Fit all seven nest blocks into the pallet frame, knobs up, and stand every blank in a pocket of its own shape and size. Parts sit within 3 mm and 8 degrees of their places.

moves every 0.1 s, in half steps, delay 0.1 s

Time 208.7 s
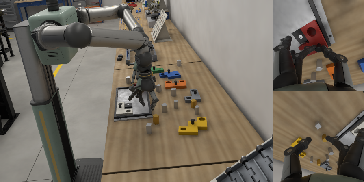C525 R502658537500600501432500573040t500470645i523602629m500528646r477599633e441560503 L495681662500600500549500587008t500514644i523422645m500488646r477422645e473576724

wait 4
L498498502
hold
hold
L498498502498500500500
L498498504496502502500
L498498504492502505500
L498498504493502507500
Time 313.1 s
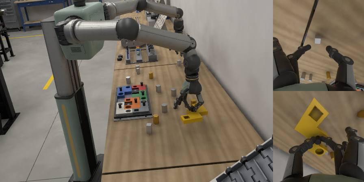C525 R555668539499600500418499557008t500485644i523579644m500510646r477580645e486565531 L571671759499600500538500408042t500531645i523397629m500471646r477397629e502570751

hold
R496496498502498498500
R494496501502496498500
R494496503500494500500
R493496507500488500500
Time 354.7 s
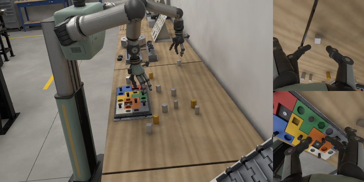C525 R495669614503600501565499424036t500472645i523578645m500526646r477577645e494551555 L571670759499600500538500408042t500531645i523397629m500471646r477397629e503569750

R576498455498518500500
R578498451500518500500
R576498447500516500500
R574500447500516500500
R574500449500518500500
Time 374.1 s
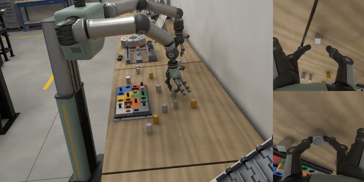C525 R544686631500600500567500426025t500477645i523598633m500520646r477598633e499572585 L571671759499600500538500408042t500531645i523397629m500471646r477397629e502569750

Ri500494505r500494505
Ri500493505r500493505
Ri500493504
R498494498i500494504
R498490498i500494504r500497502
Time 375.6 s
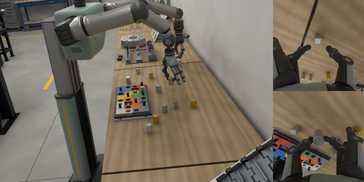C525 R536665627501600500567500426025t500478644i523580644m500520646r477582644e498555572 L571671759499600500538500408042t500531645i523397629m500471646r477397629e502569750

R429496464
R433498464
R432498462
R428498460
R428498460
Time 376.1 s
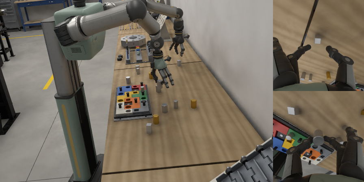C525 R518665617500600500567500426025t500478644i523580645m500520646r477582644e495552557 L571671759499600500538500408042t500531645i523397629m500471646r477397629e502569750

R428496460
R430498462
R431504464
R441516471
R462534481
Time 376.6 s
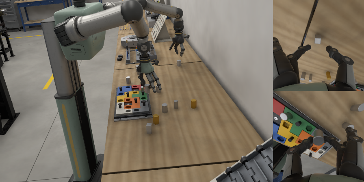C525 R500666607500600500567500426025t500478644i523580645m500520646r477582644e491552546 L571670759499600500538500408042t500531645i523397629m500471646r477397629e503569750

R479542492
R490538499
R496528500
R498516500
R498508500
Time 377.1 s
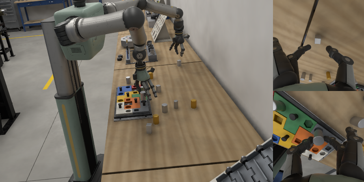C525 R496676606500600500567500426025t500478644i523580645m500520646r477582644e493559547 L571671759499600500538500408042t500531645i523397629m500471646r477397629e503569750

hold
hold
hold
R498498498
R498500498
R498502496
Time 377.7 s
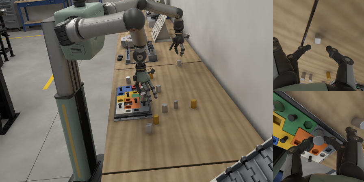C525 R496677606500600500567500426025t500478644i523580645m500520646r477582644e493560547 L571671759499600500538500408042t500531645i523397629m500471646r477397629e502569750

R498502498
R496504498
R496504500
R498506500
R498508500e503502510
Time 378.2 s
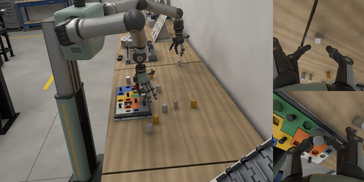C525 R496679606500600500567500426025t500478644i523580645m500520646r477582644e494561547 L571670759499600500538500408042t500531645i523397629m500471646r477397629e502569750

R496508498
R496506500
R496506500
R496508498
R496508498
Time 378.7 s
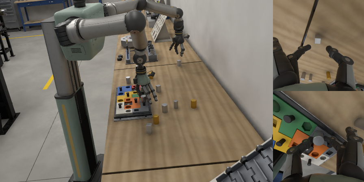C525 R496682606500600500567500426025t500478644i523580645m500520646r477582644e494562548 L571670759499600500538500408042t500531645i523397629m500471646r477397629e502569750

R498506498
R498496498
hold
Ri500499500m500462479r500499500
hold
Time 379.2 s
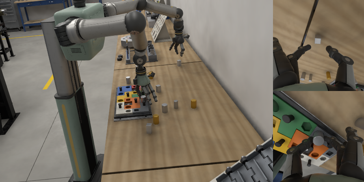C525 R496682606500600500567500426025t500478644i523579645m500520646r477581644e494563548 L571671759499600500538500408042t500531645i523397629m500471646r477397629e502569750

Ri500499500r500498501
Ri500499500r500497501
R498500500t500521492m500468485
Rt500508498m500487496r500500499
Rt500499500i500501500m500500501r500503499
Rm500501500
R498500498t500499500
Rm500500499
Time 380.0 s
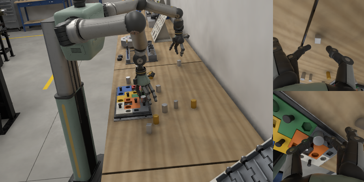C525 R496682606500600500567500426030t500476645i523579645m500523647r477581644e494563548 L571671759499600500538500408042t500531645i523397629m500471646r477397629e502569750

Rt500498500m500501500
Rt500493500i500507497m500506500r500506497
Rt500492500i500514492m500507500r500512492
Rt500495500i500514492m500505500r500513492
Rt500498500i500511492m500502500r500512491
Ri500509493r500510492
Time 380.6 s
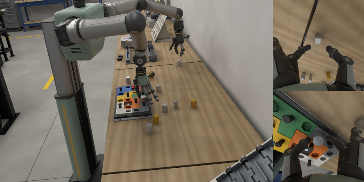C525 R496682606500600500567500426043t500469645i523594637m500529647r477596635e494563548 L571671759499600500538500408042t500531645i523397629m500471646r477397629e502569750

Ri500508493r500504496
Ri500506495r500502498
R498498498i500504497
R498492498r500504497
R496484498
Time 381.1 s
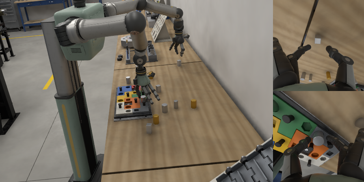C525 R496681606500600500567500426043t500469645i523603629m500529647r477595635e494562548 L571671759499600500538500408042t500531645i523397629m500471646r477397629e502569750

R496472496r500505496
R495460494r500504496
R498448482500506500500r500504497
R499444464500512500500r500504497
R502462438500522500500
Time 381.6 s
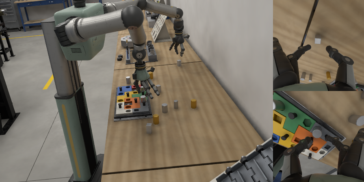C525 R496670602500600500563500423043t500469645i523603629m500529647r477601630e490554542 L571671759499600499538500408042t500531645i523397629m500471646r477397629e502569750

R505484415500530500500r500501499
R504496407500534502500r500501499
R504498409500534500500e449516422
R504498409498532500500e445522425
R504500409498532500500e441526427
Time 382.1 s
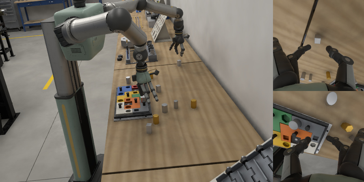C525 R498668578500600500537500407043t500469645i523603629m500529647r477601630e476555520 L571670759499600500538500408042t500531645i523397629m500471646r477397629e502570750

R506500409500534500500e438530431
R506502407500534500500e438524439
R504502405498534500500e439512449
R502500405498534500500
R502498407500534500500e438522459
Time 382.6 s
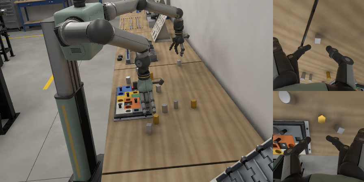C525 R500669553499600500506500400043t500469645i523603629m500529647r477601630e458560504 L571671759499600500538500408042t500531645i523397629m500471646r477397629e503570750

R502502409500532498500e441526463
R501522422498532498500
R501540442498532500500
R499548468500524500500
R499544488500514500500
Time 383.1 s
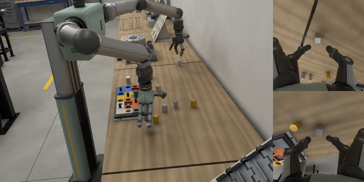C525 R501676536499600500478500402043t500469645i523603629m500529647r477601630e449567498 L571670759499600500538500408042t500531645i523397629m500471646r477397629e503569750

R500532498498508498500e508526501
R498520500e504526502
R496510500e502516500
R496502500
hold
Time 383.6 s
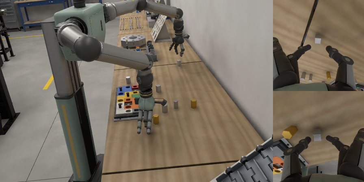C525 R501681535500600499474499403043t500469645i523603629m500529647r477601630e449572498 L571670759499600500538500408042t500531645i523397629m500471646r477397629e503569750

hold
hold
hold
R498502502502498500500
R498506502
R498512502
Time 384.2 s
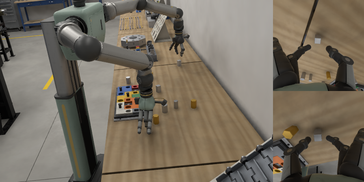C525 R501682536500600500475500403043t500469645i523603629m500529647r477601630e449572498 L571670759499600500538500408042t500531645i523397629m500471646r477397629e503569750

R498514500
R498512498
R496508498
R496504498
hold
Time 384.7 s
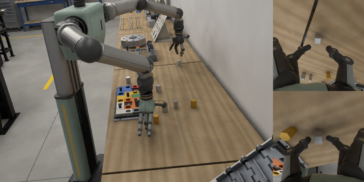C525 R501685536500600500475500403043t500469645i523603629m500529647r477601630e450574498 L571670759499600500538500408042t500531645i523397629m500471646r477397629e503569750

R498500498
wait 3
Rt500504500m500496500r500501499
Rt500505500m500494500
Rt500505500
Rt500505500m500494500
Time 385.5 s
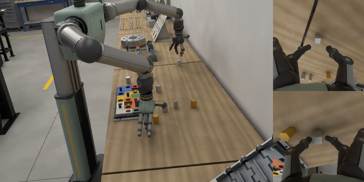C525 R501685536500600500475500403034t500473645i523603629m500525647r477601631e450574498 L571670759499600500538500408042t500531645i523397629m500471646r477397629e503569750

Rt500505500m500494500r500502498
Rt500505500m500494500
Rt500505500m500494500
Rt500505500m500494500
Rt500501500m500499500
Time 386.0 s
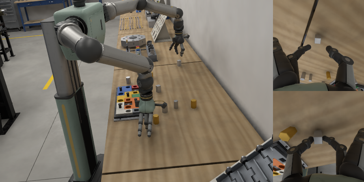C525 R501685536500600500475500403021t500479645i523603629m500517647r477600631e450574498 L571670759499600500538500408042t500531645i523397629m500471646r477397629e503569750

Rt500510497i500499501m500485494r500501499
Rt500519492i500496504m500471485r500498502
Rt500526487i500493506m500462477r500495504
Ri500493506m500464478r500493505
Rt500525488i500493505m500463478r500493505
Ri500493505r500493505
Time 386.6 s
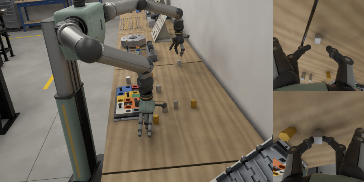C525 R501685536500600500475500403017t500481644i523596635m500516646r477593637e450574498 L571670759499600500538500408042t500531645i523397629m500471646r477397629e503569750

Ri500495504r500493504
Ri500493504r500494504
R498496500i500496502r500496503
R498490500i500499500r500496502
R498480500r500499500
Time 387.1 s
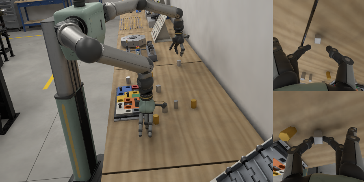C525 R501685536500600500475500403017t500481644i523584643m500516646r477586642e450573498 L571670759499600500538500408042t500531645i523397629m500471646r477397629e503569750

R498470500
R498454500500498500500r500498501
R498440498500494500500
R494434505500492500500
R491436517500490500500
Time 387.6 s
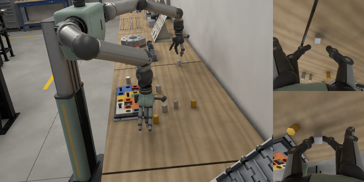C525 R501673536500600500478500402017t500481644i523583644m500516646r477582644e446568497 L571670759499600500538500408042t500531645i523397629m500471646r477397629e503569750

R485450537500490502500
R479472560500490502500e527482514
R476490574500490500500e538488519
R477498578500490500500
R477502576500490500500
